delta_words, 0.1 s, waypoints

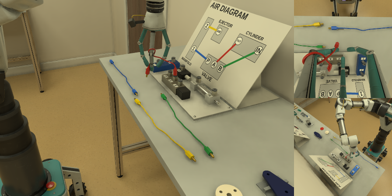R 21 410 898, -3 100 5, 14 -4 99, 32, tips 0 -23 199, 20 11 200, -19 11 199. Base. Camera 494, 0 52 85, 100 0 0

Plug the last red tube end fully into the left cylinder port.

R left 2 up 5 away 9 tipnear 2 ccw 8 tipright 6 close 1t500500501i500500500m500500500 B500500500
